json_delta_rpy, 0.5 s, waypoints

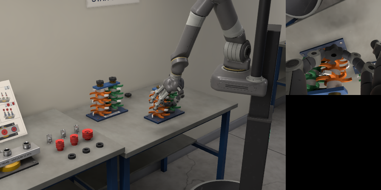R 385 136 147, 22 -19 -96, 76 65 4, 36, tips 0 -30 175, 30 95 176, 0 29 178, -30 98 175. Base. Camera -155 1955 903, 34 -87 -35, -93 -36 1

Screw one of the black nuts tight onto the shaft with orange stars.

{"arm": {"position": {"x": 51.2, "y": -53.8, "z": 83.2}, "rotation": {"roll": -0.2, "pitch": -0.4, "yaw": 15.4}, "grip": 0.14, "thumb": {"thumb_x": 0.0, "thumb_y": 17.7, "thumb_z": -5.6}, "index": {"index_x": 0.0, "index_y": -0.2, "index_z": 0.2}, "middle": {"middle_x": 0.0, "middle_y": -28.3, "middle_z": -10.3}, "ring": {"ring_x": 0.0, "ring_y": -3.5, "ring_z": 1.4}}}
